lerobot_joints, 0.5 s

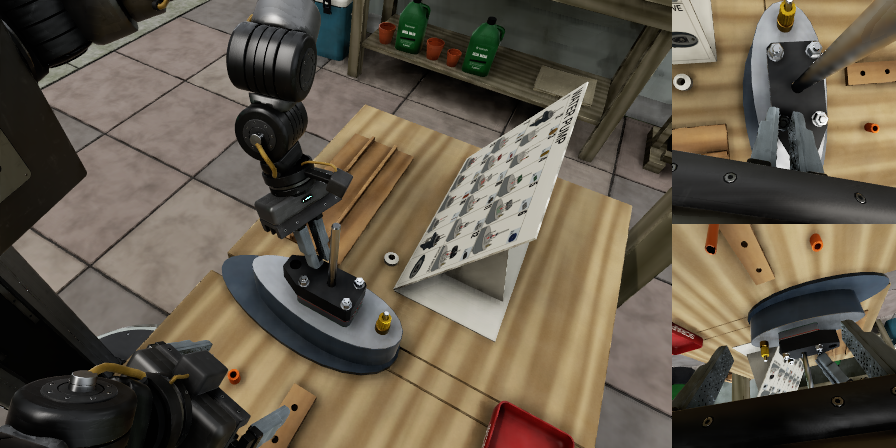R joints 96 27 -93 122 -53 -9 111, 469 -9 992, 17 56 -81, -96 29 0, 110. L joints 110 41 -117 134 -57 -22 -30, 480 212 947, 39 -20 -90, -46 -89 0, 12. Torso joints 715. Base. Camera 602 -128 1468, -18 61 -77, 94 34 5
{"right_j1.pos": 96.1, "right_j2.pos": 26.8, "right_j3.pos": -93.2, "right_j4.pos": 121.8, "right_j5.pos": -53.2, "right_j6.pos": -9.1, "right_j7.pos": 110.6, "right_grip.pos": 100, "left_j1.pos": 109.6, "left_j2.pos": 41.4, "left_j3.pos": -117.1, "left_j4.pos": 133.9, "left_j5.pos": -57.1, "left_j6.pos": -21.8, "left_j7.pos": -30.4, "left_grip.pos": 11, "t1.pos": 715.1, "forward.pos": 0.0, "left.pos": 0.0, "turn_left.pos": 0.0}

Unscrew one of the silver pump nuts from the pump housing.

{"right_j1.pos": 95.9, "right_j2.pos": 26.7, "right_j3.pos": -93.3, "right_j4.pos": 121.8, "right_j5.pos": -53.1, "right_j6.pos": -9.3, "right_j7.pos": 110.5, "right_grip.pos": 100, "left_j1.pos": 112.6, "left_j2.pos": 30.0, "left_j3.pos": -120.5, "left_j4.pos": 135.3, "left_j5.pos": -66.2, "left_j6.pos": -24.9, "left_j7.pos": 6.9, "left_grip.pos": 0, "t1.pos": 716.6, "forward.pos": 0.0, "left.pos": 0.0, "turn_left.pos": 0.0}
